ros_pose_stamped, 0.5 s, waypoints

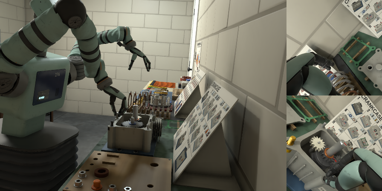R 379 70 976, 0 0 -100, 99 15 0, 0, tips 12 32 104, 17 42 104, 4 49 105. L 352 424 1132, 0 0 -100, -99 -16 0, 81, tips 13 10 103, 18 -89 104, 3 -90 105. Camera 741 -872 1241, -26 95 -18, 96 28 6
right_pose: {position: {x: 0.3794, y: 0.0698, z: 0.9762}, orientation: {x: -0.650, y: -0.760, z: 0.001, w: 0.000}}
right_gripper: {position: 0.0004}
right_thumb: {thumb_x: 0.0124, thumb_y: 0.0322, thumb_z: 0.1040}
right_index: {index_x: 0.0174, index_y: 0.0417, index_z: 0.1042}
right_middle: {middle_x: 0.0038, middle_y: 0.0487, middle_z: 0.1051}
left_pose: {position: {x: 0.3524, y: 0.4237, z: 1.1319}, orientation: {x: 0.760, y: -0.650, z: 0.001, w: 0.001}}
left_gripper: {position: 0.0806}
left_thumb: {thumb_x: 0.0127, thumb_y: 0.0103, thumb_z: 0.1033}
left_index: {index_x: 0.0178, index_y: -0.0890, index_z: 0.1043}
left_middle: {middle_x: 0.0034, middle_y: -0.0895, middle_z: 0.1052}

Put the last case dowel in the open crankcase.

right_pose: {position: {x: 0.3797, y: 0.0706, z: 0.9739}, orientation: {x: -0.650, y: -0.760, z: 0.001, w: 0.000}}
right_gripper: {position: 0.0000}
right_thumb: {thumb_x: 0.0119, thumb_y: 0.0358, thumb_z: 0.1029}
right_index: {index_x: 0.0175, index_y: 0.0422, index_z: 0.1039}
right_middle: {middle_x: 0.0033, middle_y: 0.0446, middle_z: 0.1031}
left_pose: {position: {x: 0.3526, y: 0.4236, z: 1.1318}, orientation: {x: 0.760, y: -0.649, z: 0.001, w: 0.000}}
